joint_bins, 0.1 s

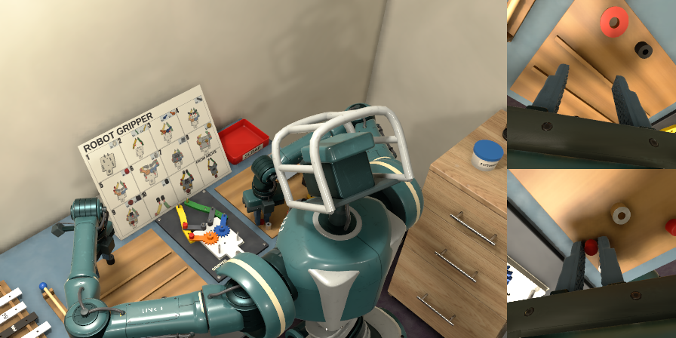R joints 82 40 -101 117 -103 78 -80, 373 -130 22, 0 0 -100, -37 -93 0, 17. L joints 84 60 -85 94 -93 90 -115, 479 337 108, 0 0 -100, 51 -86 0, 52. Torso joints 378. Base. Camera -429 694 1386, 51 -49 -71, -67 -74 3

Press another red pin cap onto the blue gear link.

128 128 128 128 128 128 128 16 128 128 128 128 128 128 128 121 128 128 128 128
